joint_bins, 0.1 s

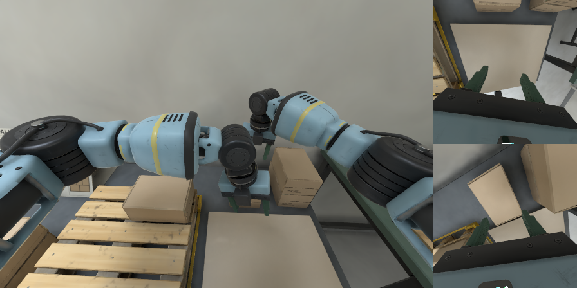R joints 115 12 -82 51 83 -94 51, 656 -122 225, 0 0 -100, -22 -98 0, 70. L joints 121 10 -94 97 97 -71 72, 434 -79 224, -5 -26 -96, -23 -94 27, 70. Torso joints 393. Base. Camera 206 4 611, 80 3 -60, 4 -100 0

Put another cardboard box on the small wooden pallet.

128 130 128 127 128 128 111 162 128 116 128 118 124 132 145 162 128 128 128 128
